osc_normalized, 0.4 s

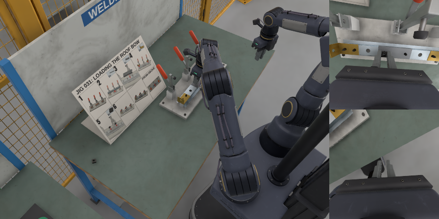R 369 -373 162, 0 0 -100, -22 -98 0, 13. L 519 -100 88, 14 3 -99, 20 -98 0, 16. Base. Camera -11 633 1085, 42 -40 -81, -70 -72 0

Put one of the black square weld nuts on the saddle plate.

[0.000, 0.000, 0.000, 0.000, 0.000, 0.000, 0.76, -0.001, -0.001, -0.061, 0.000, 0.000, 0.000, 0.99, 0.000, 0.000, 0.000]
